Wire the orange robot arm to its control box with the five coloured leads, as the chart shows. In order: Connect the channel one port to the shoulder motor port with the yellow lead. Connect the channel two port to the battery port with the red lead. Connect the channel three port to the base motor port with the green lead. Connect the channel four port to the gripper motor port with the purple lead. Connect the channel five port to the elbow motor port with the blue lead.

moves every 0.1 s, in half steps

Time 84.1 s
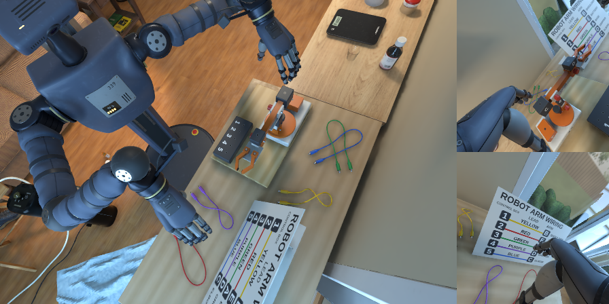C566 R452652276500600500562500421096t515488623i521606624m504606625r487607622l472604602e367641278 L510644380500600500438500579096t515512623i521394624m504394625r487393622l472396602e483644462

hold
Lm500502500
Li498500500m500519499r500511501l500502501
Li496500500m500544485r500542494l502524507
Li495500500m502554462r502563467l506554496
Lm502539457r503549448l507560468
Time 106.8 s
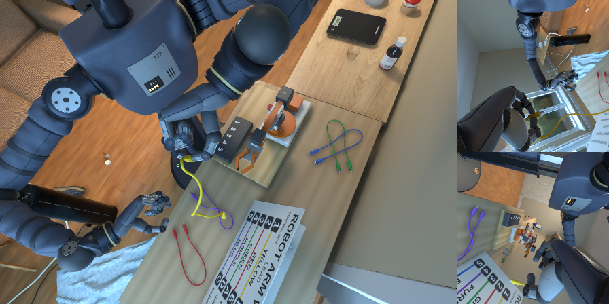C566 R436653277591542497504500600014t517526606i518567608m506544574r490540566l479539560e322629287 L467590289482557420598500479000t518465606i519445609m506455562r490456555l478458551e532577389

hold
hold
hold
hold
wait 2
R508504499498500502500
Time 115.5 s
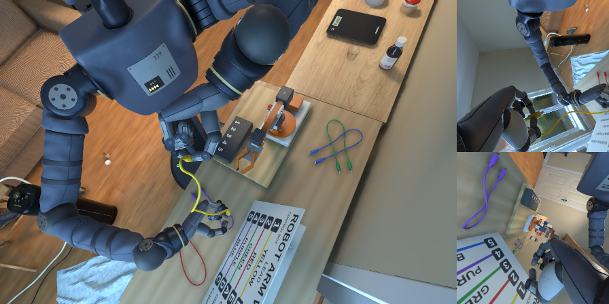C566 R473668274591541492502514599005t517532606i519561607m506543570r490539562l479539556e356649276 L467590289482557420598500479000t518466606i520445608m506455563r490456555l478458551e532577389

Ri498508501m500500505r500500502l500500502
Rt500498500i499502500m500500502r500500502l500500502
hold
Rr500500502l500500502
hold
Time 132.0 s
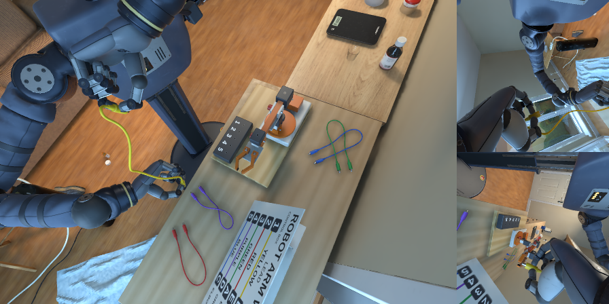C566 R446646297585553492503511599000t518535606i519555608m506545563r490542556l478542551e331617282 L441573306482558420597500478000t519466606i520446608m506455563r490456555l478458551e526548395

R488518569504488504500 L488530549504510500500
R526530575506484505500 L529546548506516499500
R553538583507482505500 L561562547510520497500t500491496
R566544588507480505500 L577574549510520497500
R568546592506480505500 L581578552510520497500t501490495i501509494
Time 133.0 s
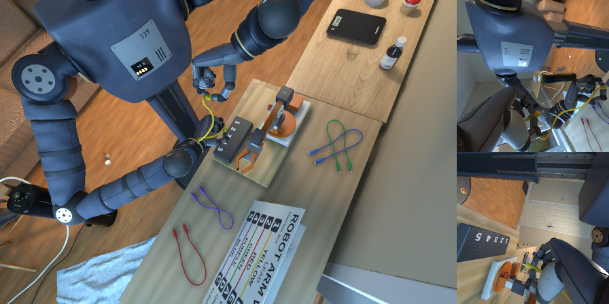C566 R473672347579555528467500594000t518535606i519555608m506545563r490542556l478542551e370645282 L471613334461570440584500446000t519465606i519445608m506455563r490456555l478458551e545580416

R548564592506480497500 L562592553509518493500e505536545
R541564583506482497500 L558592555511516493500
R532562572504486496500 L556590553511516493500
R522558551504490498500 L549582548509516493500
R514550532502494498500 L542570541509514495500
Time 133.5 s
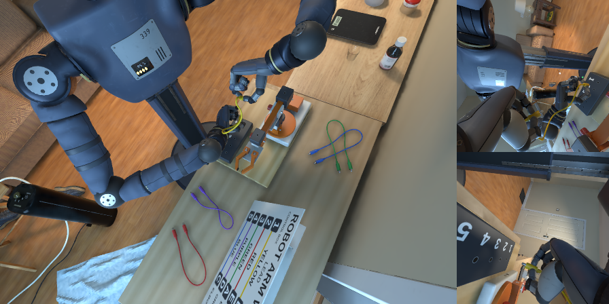C566 R483688366575552541454496589000t518535606i519555608m506545563r490542556l478542551e387657294 L486637349456576452575501434000t519465606i519445608m506455563r490456555l478458551e546591427

R507536513 L529550527506508497500
R500522502 L516530518504506496500
R498510500500500500500 L507514509t501486492i503513491
Lt500491495i502509494m500500499
Lt500493497i501507496
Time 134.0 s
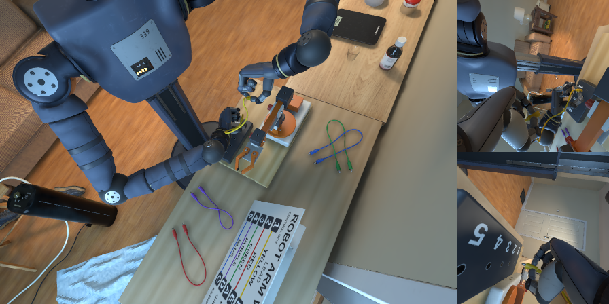C566 R483693367575551542453496588000t518535606i519555608m506545563r490542556l478542551e388660297 L490643352456578455573502431000t519465606i519445608m506455562r490456555l478458551e545593429

hold
R500500500500500498500t502516491i503485491r500501499
R498506498505500491500t502517490i504484490 Lm500500501
R498512498508500481500
R498518500509500477500i504484489
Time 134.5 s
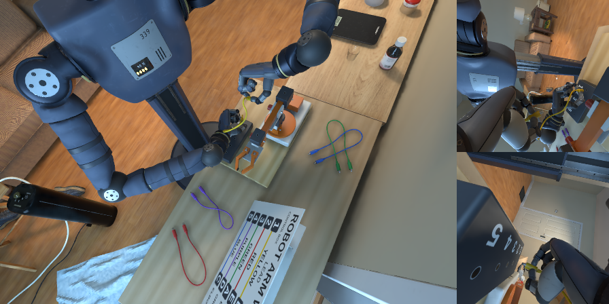C566 R483694367580542544453497588000t518535606i519555608m506545563r490543556l478542551e385662299 L490643352456578455573502431000t519465606i519445608m506455563r490456555l478458551e545593429

R498520500508500479500
R500516500506500487500 L500500500
R500514500
R500512500
R500514498
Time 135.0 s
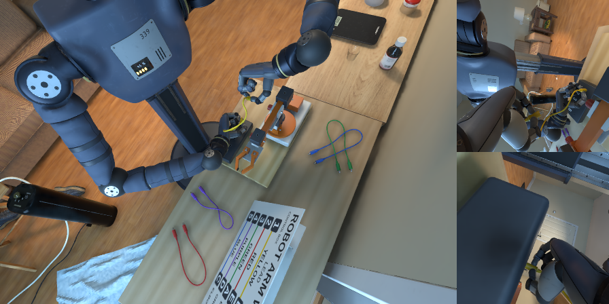C566 R483697367583533545453498588000t517535606i519555608m506545563r490543556l478542551e382666304 L490643352456578455573502431000t519465606i519445608m506455563r490456555l478458551e545593429

R500516498
R498520498
R498522498
R500524496
R500522496
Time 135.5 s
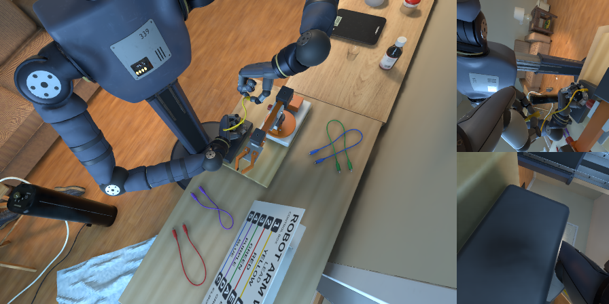C566 R483700367583533545453498588000t515536605i519555608m506545563r490543556l478542551e382666305 L490643353456578455573502431000t519465606i519445608m506455563r490456555l478458551e545593429

R498518496
hold
hold
hold
R500510498t503508496i502491495 L500504500504504496500
R500504500t501500500i500499500 L500508504507512491500
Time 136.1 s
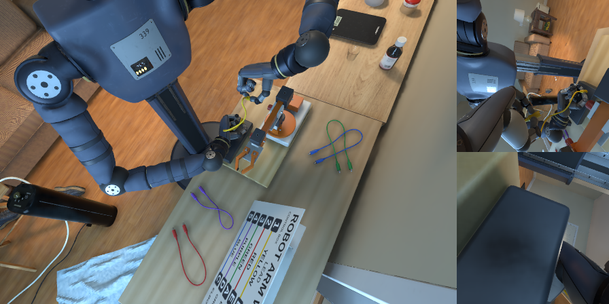C566 R483700367583534545453498588000t515536605i519555608m506545563r490543556l478542551e382666305 L489643353456579457572502430000t519465606i519445608m506455563r490456555l478458551e545593428

R500500500t500498500i500501500 L497512508510520483500
R500498500t500497501i500503500 L492518513515528476500e502474444
R502498502t500496501i500503500 L492524519518536468500e500472428
R500498500t500493500i499509499m500499503r500499502l500499501 L493526523518542462500t500492496i502508495e497476421
R492496497t501494500m500499506r500496503l500500503 L495530524519544460500t500490495i502510494e492478414
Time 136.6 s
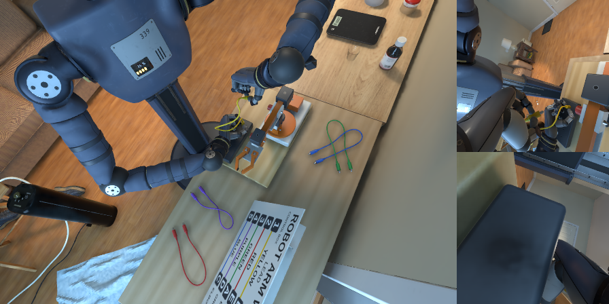C566 R483700367583534545453498588008t515530606i518561608m506545563r490543556l478542551e382666305 L489649358469593479548497413000t519465606i519445608m506455563r490456555l478458551e546588413

R485494492t502498500r500499505l500499503 L499532522517544460500t500489494i502511492e487476416
R476490483502502500500m500500506r500499504l501498506 L502532520513544459500t500487493i502512491
R469484474504506500500m500500505r500501505 L506534519509544457500t500486492i502514490
R466478462508516501500t501500500i500499500m500499505l500500503 L508536517505544458500t501484491i501515489
R468474448512526499500r500500502l500500502 L510538515503546458500
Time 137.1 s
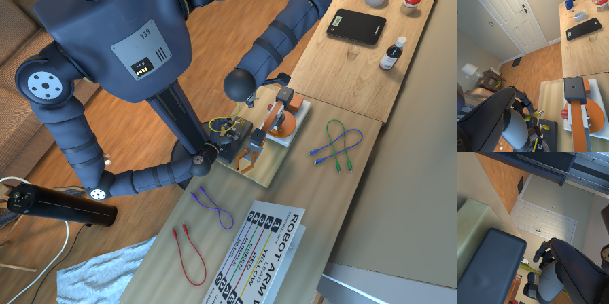C566 R476695360586533539461494592012t517528606i518566607m506543573r490541564l478540558e372664302 L492660364507600496502495400000t518465606i519445608m506455563r490456555l478458551e541583391

R470474430518538500500r500500502 L513542514501546460500
R475472419520548500500 L515544510498546462500
R477474419518550500500r500500502 L515546506494546463500
R478478427516546500500r500499501 L514548504492544465500
R482484446512534499500 L514552502493538471500
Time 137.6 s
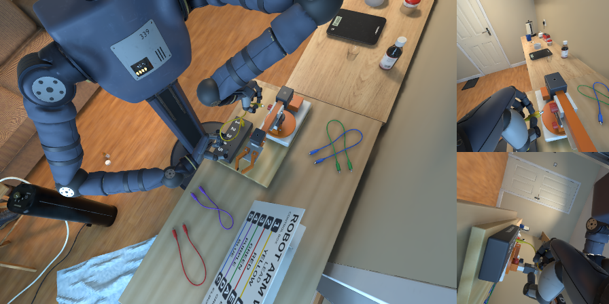C566 R469688338595529506501478598012t517528606i518565607m506543574r490540566l478539559e349662305 L497672366536591482459498409000t518465606i519445608m506455563r490456555l478458551e531587371

R488490464506522501500 L512554501494528479500e467534450
R496496483502510500500 L510550499497518488500
L506544499499510494500
R500500500 L504532498t501486493i502513491
L502520500t501488494i502512492
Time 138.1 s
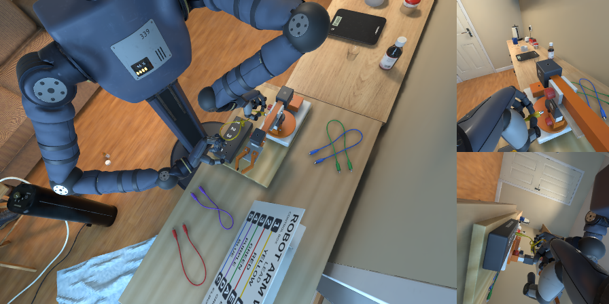C566 R468687334596529500507477597012t517528606i518565607m506543574r490540566l478539559e345660306 L499684365541588475448500415000t518465606i519445608m506455563r490456555l478458551e525596362

R500500502 L500510500t501493497i501508495m500500499
hold
hold
R500500500 Lt500493497
L502500500502500502500
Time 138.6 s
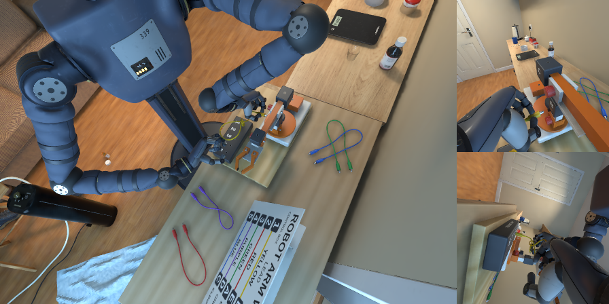C566 R468687334596529500507477597012t517528606i518565607m506543574r490540566l478539559e345661306 L499685365541588475448500415000t518465606i519445608m506455562r490456555l478458551e525597362

L504498498507498511500
L509498493512498521500
L515498492517498528500
L519498490517498528500
L517498492510498517500
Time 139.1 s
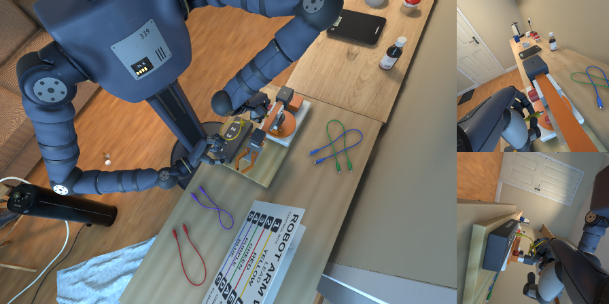C566 R468687335596529500507477597012t517528606i518565607m506543574r490540566l478539559e345661306 L502685363522597487450500414000t518465606i519445608m506455562r490456555l478458551e532592371

L513500493
L507500495
L505500494
L504500496t501492496m500500501
Lt501491496i502510494
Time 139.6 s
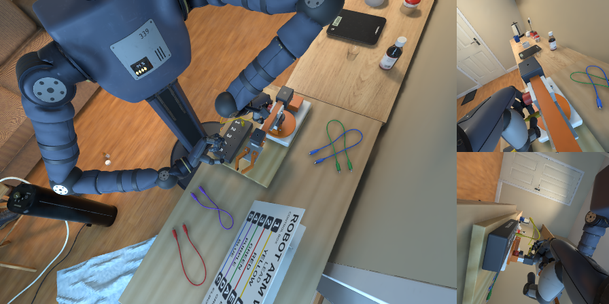C566 R468687335596529500507477597012t517528606i518565607m506543574r490540566l478539559e345661306 L503684363522597488450501413000t518465606i519445608m506455562r490456555l478458551e533591373

Lt501489495i502511493
Lt502487493i503512491
Lt502486492i502514490
Lt502485492i502516489
Li503515489
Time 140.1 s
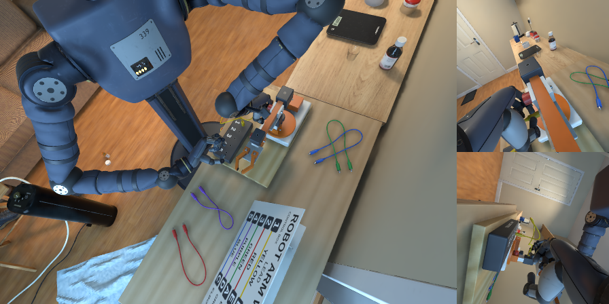C566 R468687335596529500507477597012t517528606i518565607m506543574r490540566l478539559e345661306 L503684362522597488450500414000t517465606i519445608m506455563r490456555l478458551e533591373

hold
hold
hold
L504500498t503483490i504517487
L506500497t503482490i504518487
L509500493
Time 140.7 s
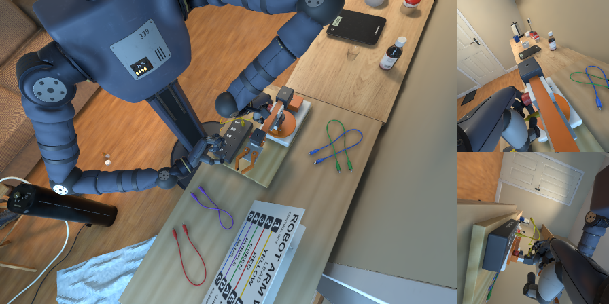C566 R468687335596529500507477597012t517528606i518565607m506543574r490540566l478539559e345661306 L504684362522597488450501414000t517465606i519445609m506455563r490456555l478458551e533591373

L513502491
L515502490
L518500486
L518500484498502500500
L520502484e509504513
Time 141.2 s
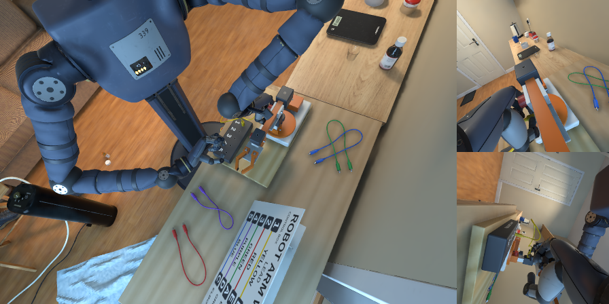C566 R468687335596529500507477597012t517528606i518565607m506543574r490540566l478539559e345661306 L505684361521597488449500414000t516464606i519445609m506455563r490456555l478458551e533590374

L518502486e508516515
L516502486e509514513
Le505510509
hold
hold
hold
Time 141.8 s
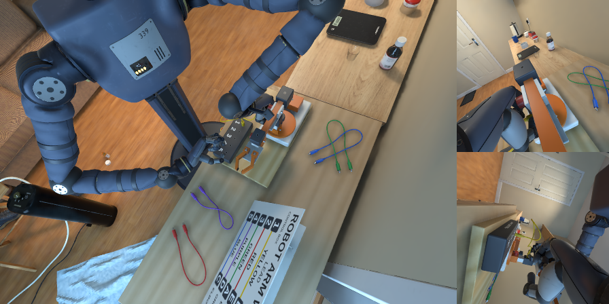C566 R468687335596529500507477597012t517528606i518565607m506543574r490540566l478539559e345661306 L506684361521597488449500414000t515464606i518445609m506455563r490456555l478458551e535594376

R499502490505500507500t500498500i500502500 L511502491t502491495i502510494
R494502483510498515500 L507502495t501500500i500501500
R483502470515494528500 L504502496t500502500i500499500
R475502459520492538500 L502502498t500503500i499497500
R466502446525492547500 Lt500504502i499496500
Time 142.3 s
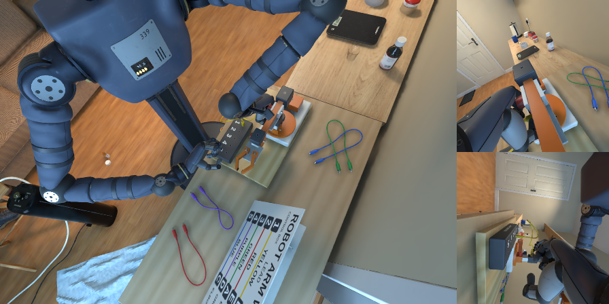C566 R464688329588547507509468594014t517526606i518567607m506543574r490540566l478539559e344654297 L506684361521597487449500414002t515466606i518443609m506455563r490456555l478458551e535594376

R459504437526494555500 Lt501507501i499490499m500501503r500501502l500501501
R454504428523500559500 L498492502t501508500i499489499m500501507r500504504l501503503
R451506422523508561500 L494484503t502504499i500493499m500502507r500501505l500501504
R449506418521514561500 L490470503500500502500i500498499m500500506r500501503l500501503
R450508414519520559500 L483458504501498506500m500500504r499499504l501501505
